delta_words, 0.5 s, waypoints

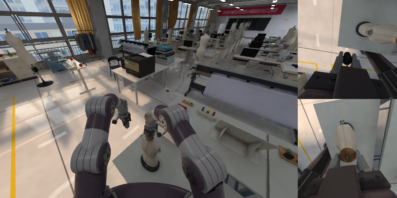R 12 702 425, 0 100 0, 65 0 76, 50. L -181 656 497, 0 100 0, 73 0 -69, 28. Base. Camera 1176, 0 62 79, 100 0 0

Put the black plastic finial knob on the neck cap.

R right 0 tipaway 0 open 14 L near 1 ccw 1 close 9 B500500501
